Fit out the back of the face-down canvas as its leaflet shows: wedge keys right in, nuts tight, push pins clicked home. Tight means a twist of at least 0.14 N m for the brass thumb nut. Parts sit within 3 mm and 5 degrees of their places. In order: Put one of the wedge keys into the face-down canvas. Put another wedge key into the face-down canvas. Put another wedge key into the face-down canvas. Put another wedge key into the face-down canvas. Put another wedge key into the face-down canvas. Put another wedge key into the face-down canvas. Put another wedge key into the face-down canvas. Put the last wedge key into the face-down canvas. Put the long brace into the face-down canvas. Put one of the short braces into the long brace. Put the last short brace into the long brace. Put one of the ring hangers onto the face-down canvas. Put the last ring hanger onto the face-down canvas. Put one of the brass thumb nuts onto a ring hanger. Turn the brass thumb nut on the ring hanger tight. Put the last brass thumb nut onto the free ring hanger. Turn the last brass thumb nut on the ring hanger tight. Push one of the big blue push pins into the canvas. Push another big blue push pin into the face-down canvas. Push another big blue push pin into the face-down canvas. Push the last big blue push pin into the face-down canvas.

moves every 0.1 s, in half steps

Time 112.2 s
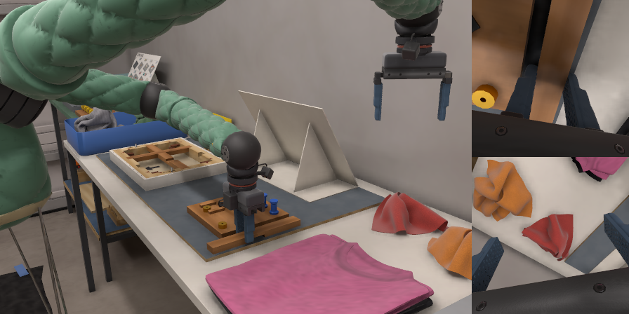C518 R585556477501600500402501518110e507475377 L500630496500600500553500415030e428562601

L496458501
L491432512
L483420525
L467428556
L450452586
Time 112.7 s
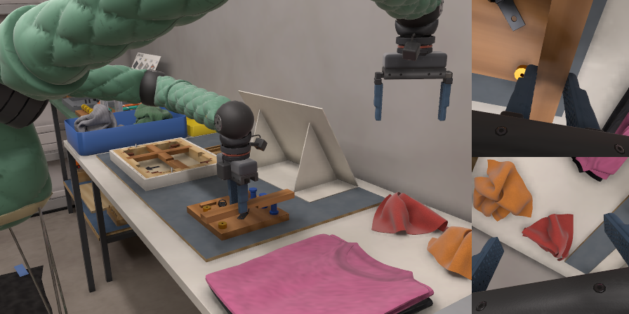C518 R586556477501600500402500518110e507475377 L497614502501600500553500415030e426554609

L442470606
L439484609
L440494611
L441500608
L441504608
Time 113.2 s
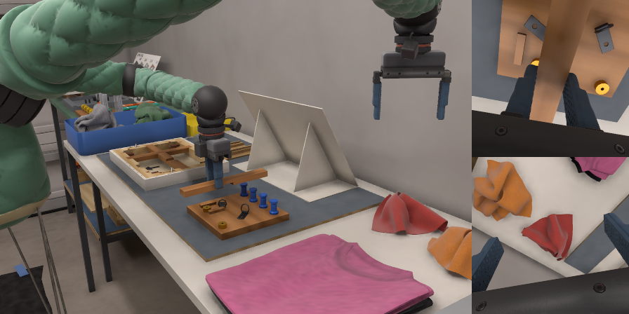C518 R585555477501600500402501519110e507475377 L482609531501600500553500415030e405551633

L442504612
L442502612
L441502608e416490556
L440502611500502500500e411486553
L439500609e411488547
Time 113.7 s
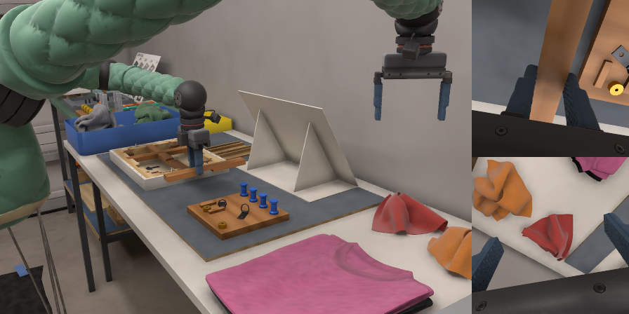C518 R585556477501600500402500518110e507475377 L465609563501600500552500415030e378548652

L439500609e410490541
L439502609e407490537
L442502610
L440502611
L441500608
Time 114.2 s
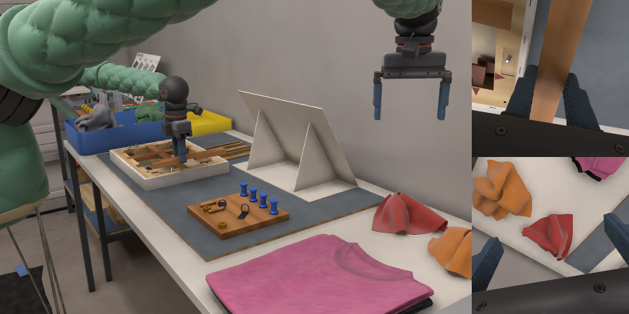C518 R585556477501600500402500518110e507476378 L450609592500600500552500415030e348544663

L440502611e411488517
L441506608e416486513
L442510606e422486509
L445518601
L453524587
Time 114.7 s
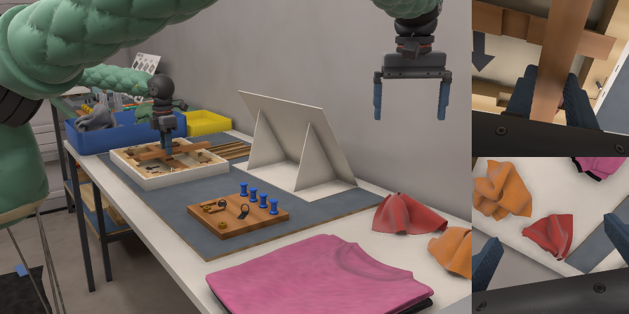C518 R585556477501600500402500518110e507476378 L435612620500600500552500415030e319540667

L461530569
L472530546502502499500
L484520527
hold
hold
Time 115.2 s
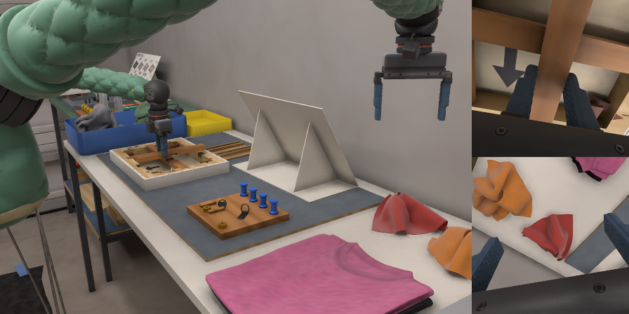C518 R585556477500600500402500518110e507476378 L431617629500600500551500414030e310541667

hold
hold
L497506503510500503500
L498510505518500504500
L499514504516500503500
L497516503509500501500
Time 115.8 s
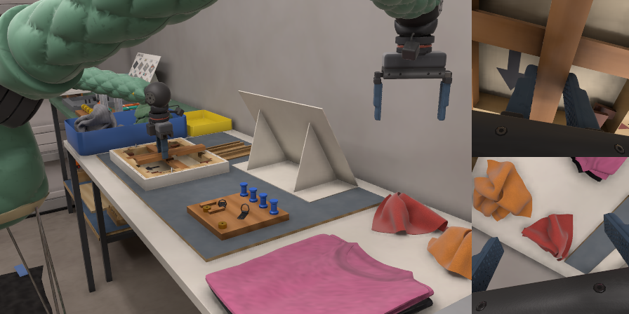C518 R585556477500600500402500518110e507476378 L431618629498600509551509415030e313541667

L496512499504500501500
L492506496
L492500496
L493500498
L496502499498500501500
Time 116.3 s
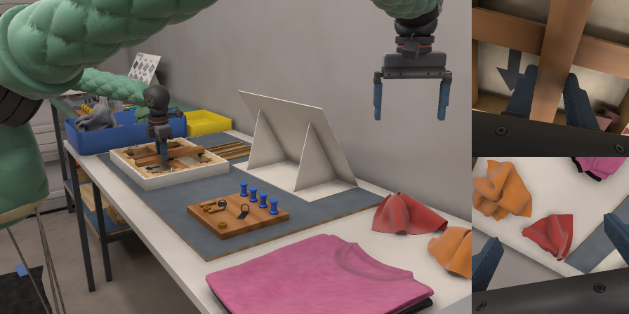C518 R585556477501600500402500518110e507476378 L430620629498599511551511415030e313542667

L496506499497500503500
L496506499498500505500
L497506499
L497504497
L498502494498500501500
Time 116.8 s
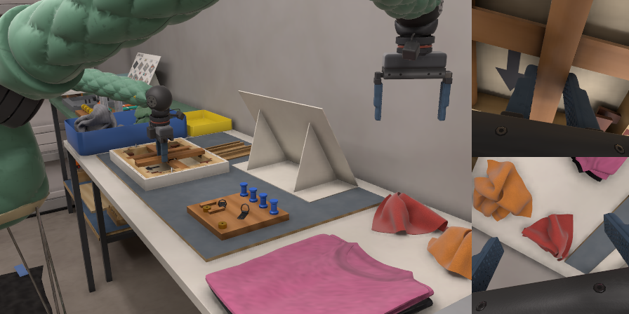C518 R585556477500600500402500518110e507476378 L430621629495599510551511415030e314542667

L500502494
L499502492497500499500
L498504494489500493500
L497508497483500489500e491506499
L496512501487500492500
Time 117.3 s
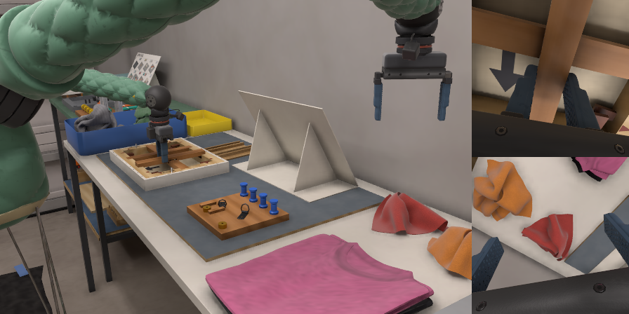C518 R585556477500600500402500518110e507476378 L430621628499600503551503414030e312543667

L496512501
L496508501
L497504503
hold
L499500504
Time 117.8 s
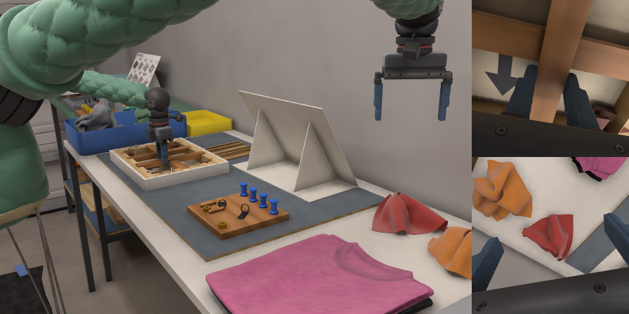C518 R586556477500600500402500519110e507476378 L430623628500600500551500414030e311543667

L501500502
L500502500
L500506500
L498508501
L498510501
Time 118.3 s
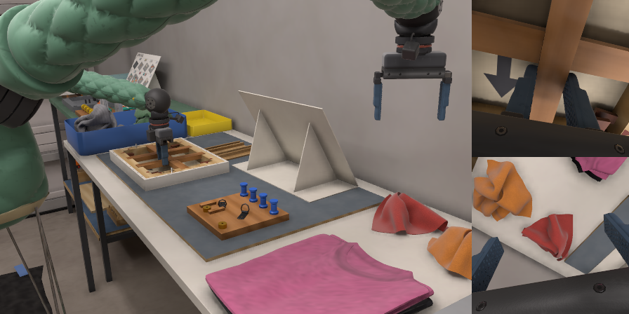C518 R585556477500600500402500518110e507476378 L430624628500600501551501414030e311544667

L496510501
hold
hold
L498500501
hold
hold
hold
L497500499
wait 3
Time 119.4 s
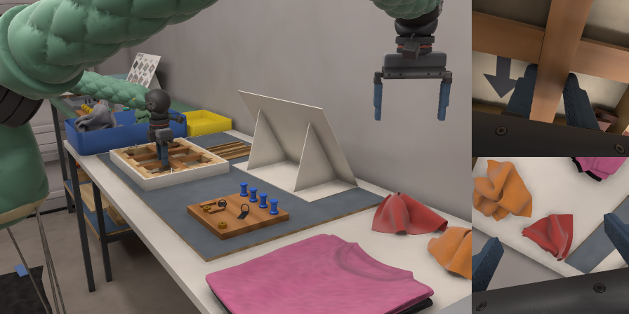C518 R585556477500600500402500518110e507476378 L430624628500600501551501414030e311544667

L498502501500500500514
L498502501500500500509
hold
hold
hold
L496500499
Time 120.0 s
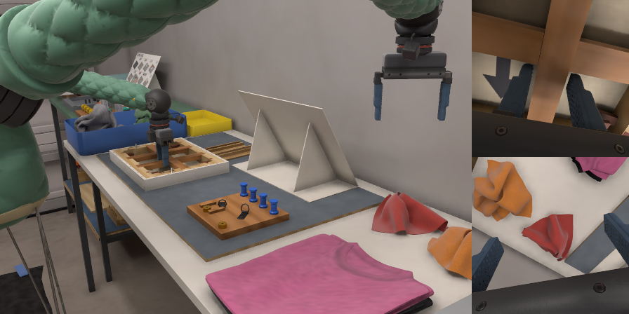C518 R585556477500600500402500519110e507476378 L431624628500600501551501414039e311544667

hold
hold
L498498501
L498484501499500498500
L501468497
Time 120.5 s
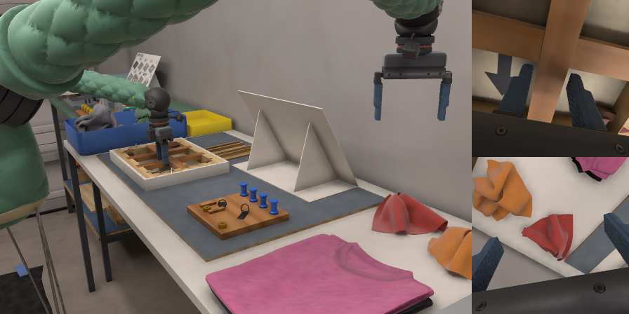C518 R585556477500600500402500518110e507476378 L431622628500600501551500414039e311544667

L521458469497508499500
L545456435497516499500
L561466410495524498500e608498499
L569478401493528498480
L570488398493528498500
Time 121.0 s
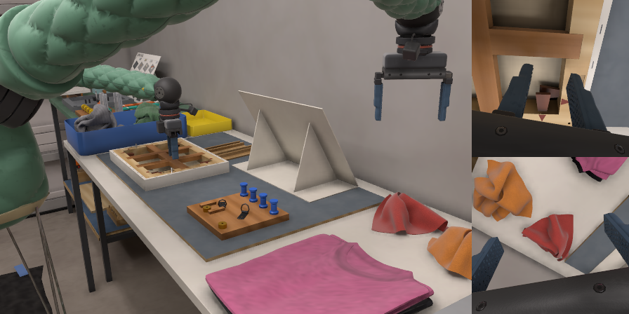C518 R586556477500600500402500519110e507476378 L445613608501600496534496406039e328542667

L569496397495528498500
L570498394494526496500
L569500397493524498500e631518468
L570500394493526498500e633518461
L570500398493526498500e627514457
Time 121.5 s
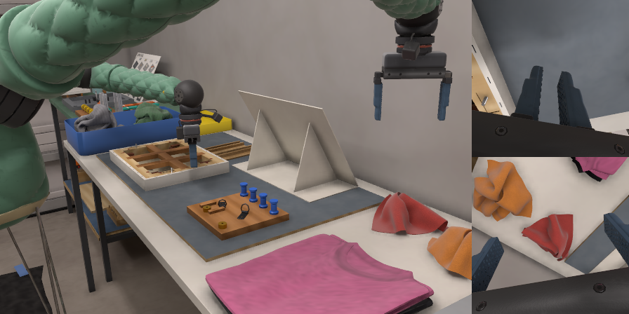C518 R586556477500600500402500518110e507476378 L464612580501600491511491401019e357546660

L569502397493526498500
L571500396493526498500
L569500397493524498500
L567500397494524500500
L569500395496526499500
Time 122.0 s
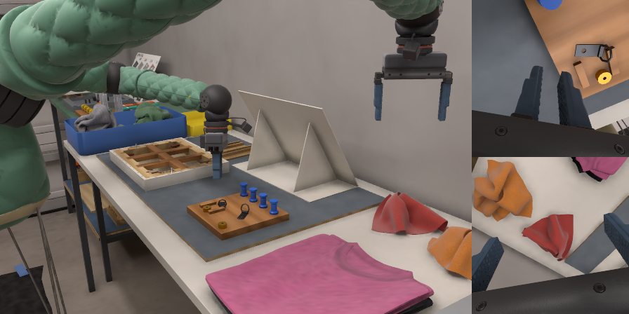C518 R586556477500600500402500519110e507476378 L484613552497599485487485402019e387550647

L567500397496526499500
L565502398494528500500
L560504406494528500500
L547508424496520499500
L529512445496510499500
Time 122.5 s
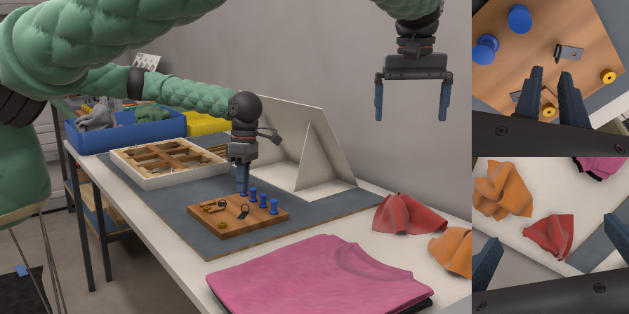C518 R586556477500600500402500518110e507475377 L500614529492598482467480408019e410553628

L513508472497504499500
hold
hold
hold
L496518499
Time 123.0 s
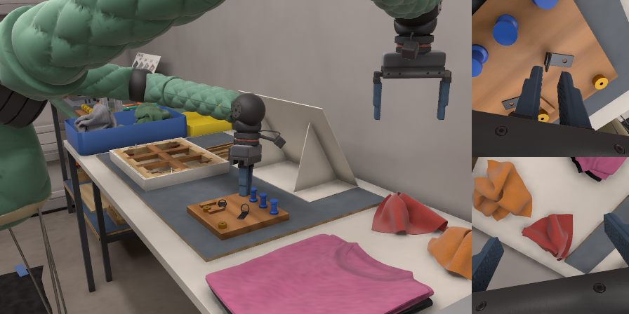C518 R585556477501600500402501518110e506475377 L501615526493598481466480408019e412554626

L497536497500498500500
L496546495
L498540494
L496530495
L497514497
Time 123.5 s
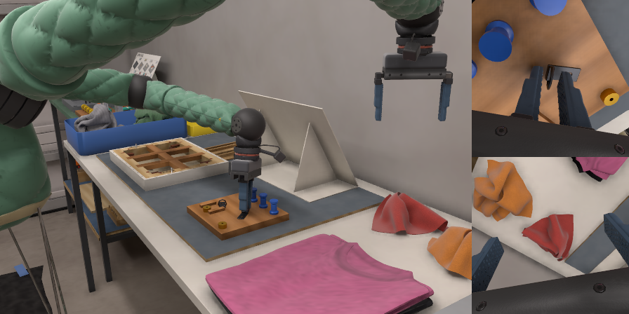C518 R586556477500600500402500519110e507475377 L501624525493598481467480408019e412559624

hold
hold
L494498500499498498482
hold
L498500501500500500500
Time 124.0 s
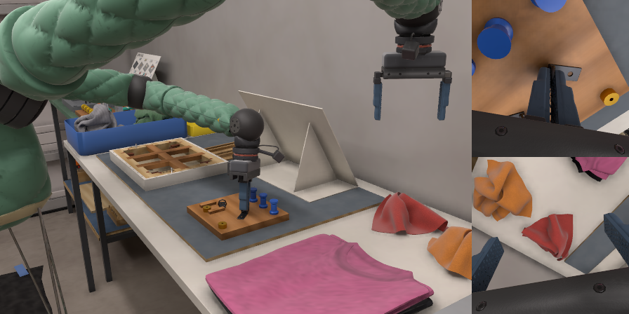C518 R585556477501600500402501518110e507475377 L500624525494598481467480408004e412559624

hold
hold
L498502501
hold
hold
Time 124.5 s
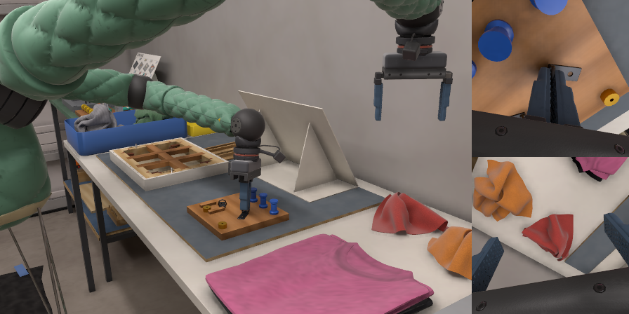C518 R586556477500600500402500518110e507475377 L501624525493598481467479408004e412559624

hold
L496488499
L493474505500498500500
L476456528500484500500
L454448557500468500500
L436452582500456500500
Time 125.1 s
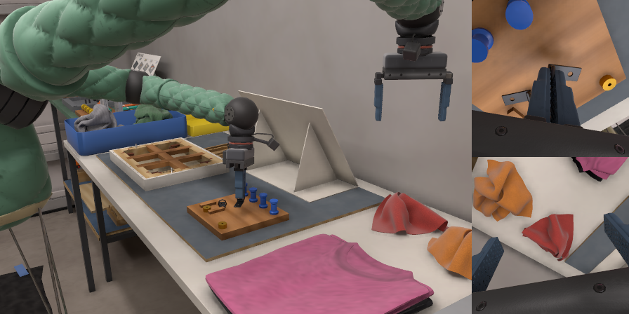C518 R586556477500600500402500518110e507475377 L497616531496598480478480405004e406555631

L424462597500450500500e419486569
L420476603500448500500e410490568
L419488606500448500500e403498562
L421500605499448503500e399506555
L421504607499448503500e393504551
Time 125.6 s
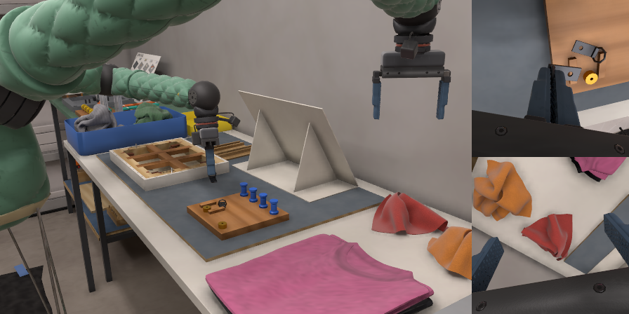C518 R585555477501600500402501518110e507476377 L476610558506598480524479405004e376552652

L425504605501450502500e393502545
L424502604500452500500e392500537
L421502605500452500500e385494535
L417502606500452500500
L417502606501452502500
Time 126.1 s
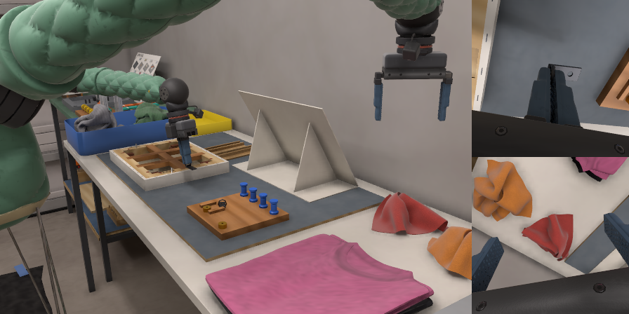C518 R586556477500600500402500518110e507476378 L456610586514598484563479425004e341550664

L420502607501450502500
L420502609500450500500e391484509
L421502605500452500500
L419502606500452500500
L419502606500452500500
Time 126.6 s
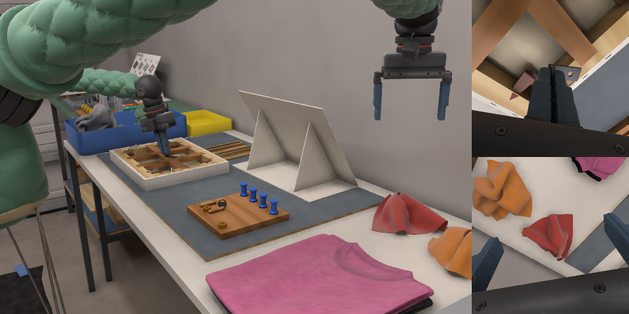C518 R585556477501600500402500518110e507476378 L435610614519598492590479461004e305546666

L418502608500450500500e405480489
L418500608500450500500e414476486
L419502606500452500500
L419502606500452500500
L417502606501450502500
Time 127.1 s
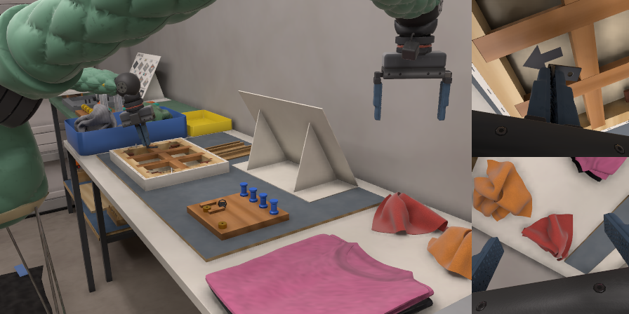C518 R585556477501600500402500518110e507476378 L413610643521598500598479505004e276540660

L419502606501450502500
L419504606502446499500
L421508600502446499500e455484482
L435512581500460500500e475484490
L455514559500478500500e490496495
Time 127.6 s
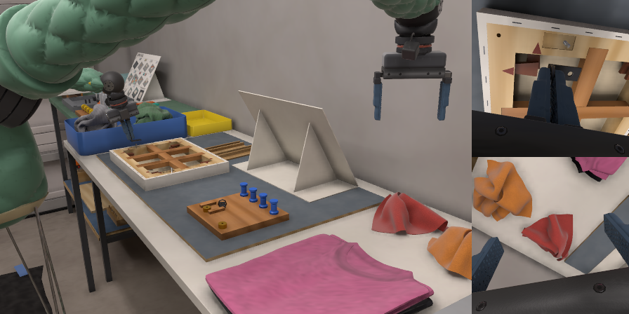C518 R585556477501600500402500519110e507476378 L393611669518598510586479547004e258534654

L477512530e503504501
hold
hold
hold
L497502499500498500500
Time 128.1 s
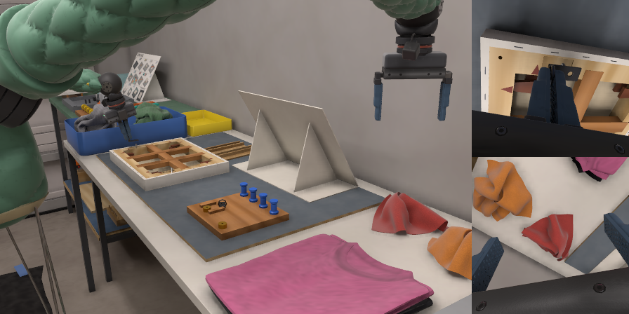C518 R585556477500600500402500518110e508476378 L391613673518598511584479550004e256534653

hold
L497506499500500500500
L499512496
L501514496
L499512498
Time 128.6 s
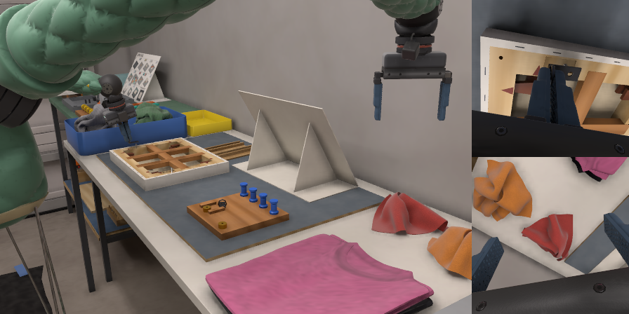C518 R585556477500600500402500518110e508476378 L391614672518598511584479551004e257535653

L498510501
L498508501
L497508499
hold
L498506501
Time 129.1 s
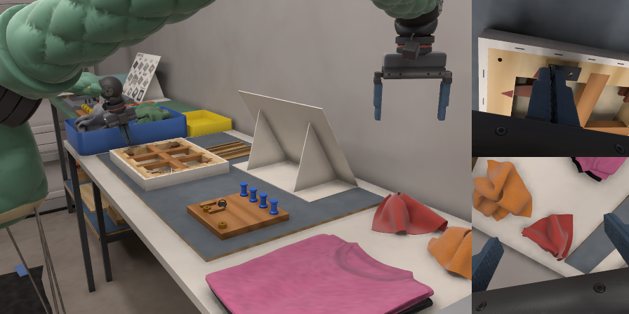C518 R585556477500600500402500518110e508476378 L391616672518598511584479550004e257535653

hold
hold
hold
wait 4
L497508499501500496500
L497512499503500490500
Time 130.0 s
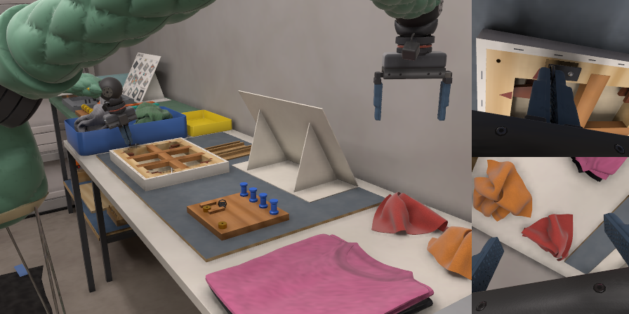C518 R585556477500600500402500518110e508476378 L391617672520597511583477550004e257535653

L496512499502500487500
L497510499502500487500
L497510499
L498508501
L498506501
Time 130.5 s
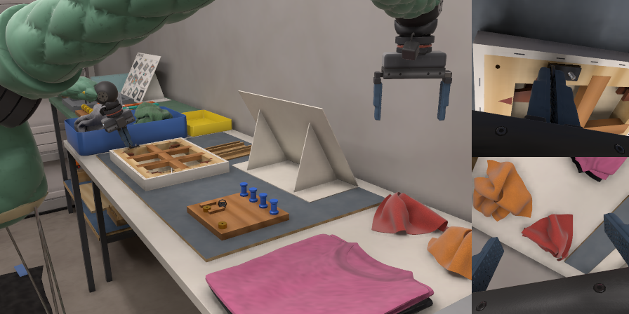C518 R585556477500600500402500519110e508476378 L391619672526596512582471550004e254535651

L496504501
L494504500
hold
L494506502499500509500
L496508501496500518500
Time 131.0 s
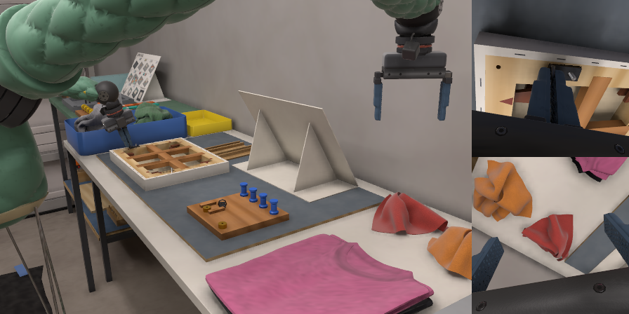C518 R585556477501600500402500519110e508476378 L391619672525596512582473550004e254535652

L498508501497500516500
hold
hold
hold
L496502499
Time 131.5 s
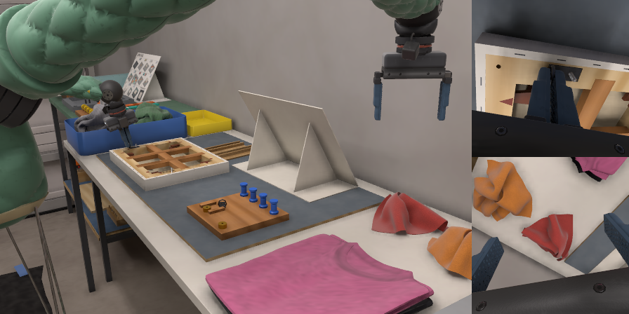C518 R585556477501600500402500518110e508476378 L391619672518598511584479550004e257536653

hold
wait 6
L497502499500500500515
L497502499500500500511
hold
hold
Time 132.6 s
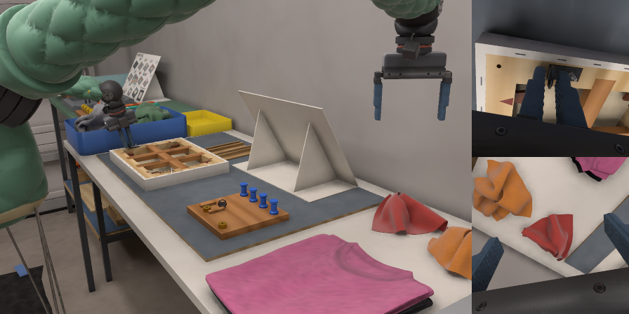C518 R585556477500600500402500518110e508476378 L391620672518598511584479550015e257536653

hold
hold
L493478498
L492458490500502500500
L517456458499514503500
L546466422498528505500
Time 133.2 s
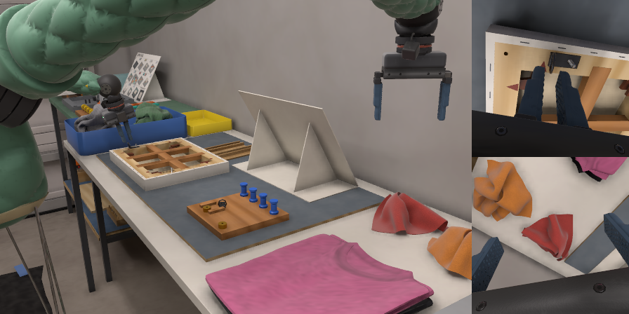C518 R585556477501600500402501519110e508476378 L392613668518598510586480547015e257535653

L565480398496542508500
L570492392495548510495e601526540
L573500389497550510500e617524541
L571500390499546509500
L567500391499544509500
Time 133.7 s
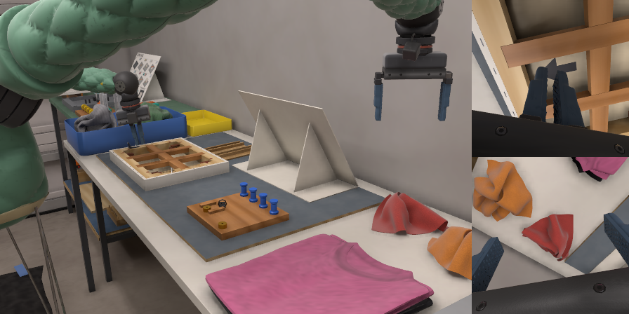C518 R586556477500600500402500518110e508476378 L411610640512599502599488509009e279540661

L565502392499544509500
L568502393499544509500e644528523
L571502390501544508500e657526516
L572502391501544508500e660522508
L569502395503542508500e659520500
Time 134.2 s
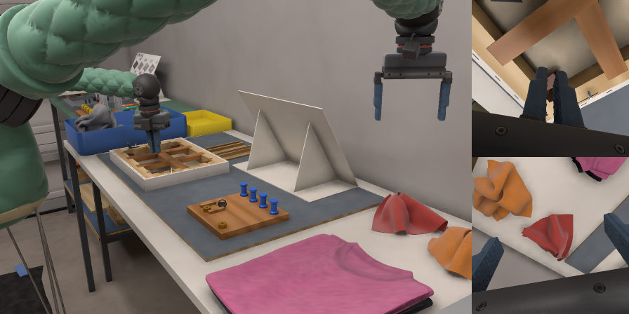C518 R586556477500600500402500518110e507476378 L430610611503600499595497469009e313547666

L570500392503544508500e665518492
L570500392505544507500e668514482
L570500394505544507500
L569502395505544507500
L569500397505542507500
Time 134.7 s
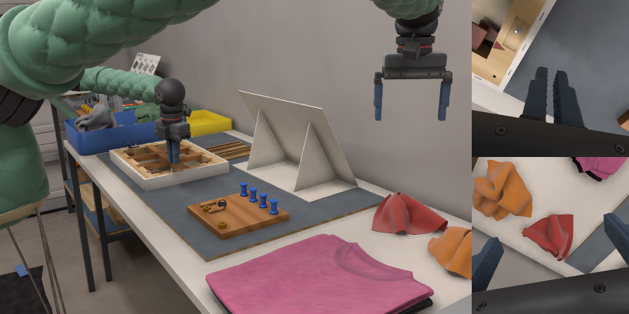C518 R586556477500600500402500518110e507476378 L449610583496600504575505434009e352549661

L570500394506544504500
L571500396508544504500e659496433
L571500396508544504500e652492426
L571500396508544504500e645492418
L569502397507544502500
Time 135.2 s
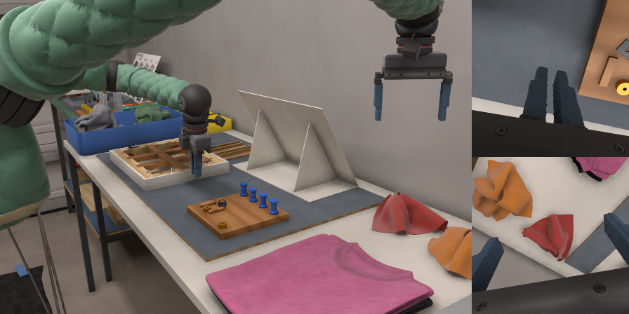C518 R586556477500600500402500519110e507476378 L469610555494599512542514410009e390548645

L568506399507546502500
L562512408509544501500
L551518429506534500500
L537522449504522499500
L515516476
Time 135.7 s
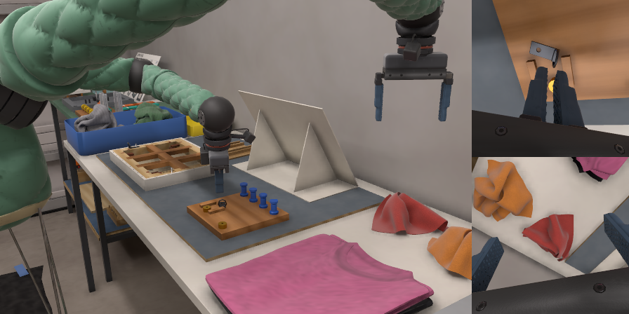C518 R586556477500600500402500518110e507475377 L485614533498598520509520403009e414547626

L500504494499502498500
hold
hold
hold
hold
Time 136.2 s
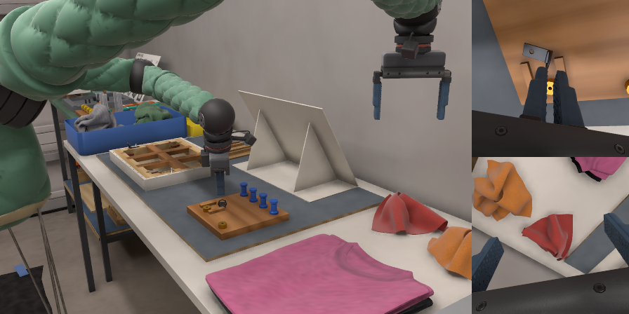C518 R585555477501600500402501519110e507475377 L485614532499598520508520402009e414547626

L502502499
hold
L500502500
hold
hold
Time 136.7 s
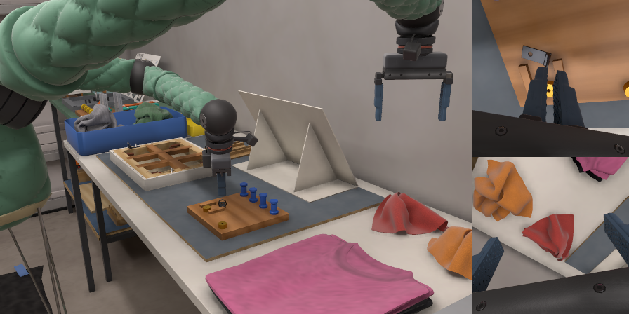C518 R586556477500600500402500519110e507475377 L486615532498598520508520402009e414547625

hold
L499508509489496510509
L504520518478492521500
L502532518483494517500
L498538511
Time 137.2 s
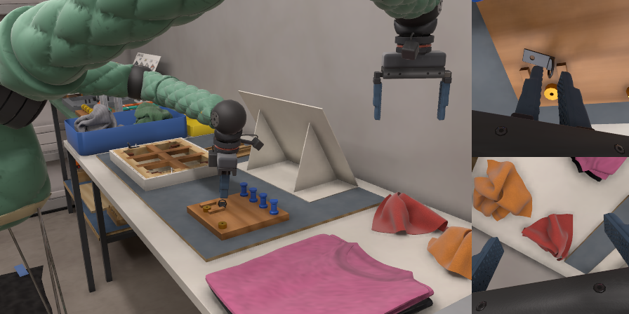C518 R585556477501600500402501518110e507475377 L487618535488599510510511401018e411552627

L497528503498500501500
L496516501
L496508501
L496502501499500498482
hold
